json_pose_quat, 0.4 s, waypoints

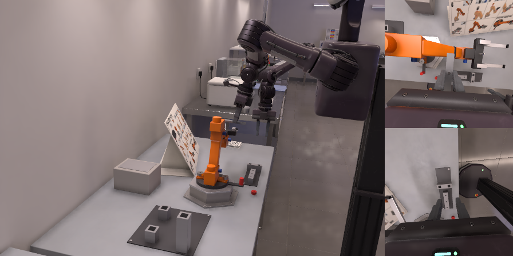R 370 -226 998, -1 14 -99, -100 -9 0, 33. L 461 -29 1108, 22 4 -98, 9 -100 -3, 17. Base. Camera 98 1473 1525, 34 -90 -29, -93 -36 4
{"right": {"position": [0.370, -0.226, 0.998], "rotation": [0.048, -0.737, 0.672, 0.053], "gripper": 0.033}, "left": {"position": [0.461, -0.029, 1.108], "rotation": [0.018, -0.993, -0.043, -0.109], "gripper": 0.017}, "base": [0.000, 0.000, 0.000]}

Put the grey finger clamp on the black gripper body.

{"right": {"position": [0.357, -0.190, 0.944], "rotation": [0.047, -0.737, 0.672, 0.055], "gripper": 0.039}, "left": {"position": [0.491, -0.067, 1.106], "rotation": [0.026, -0.995, -0.042, -0.092], "gripper": 0.000}}
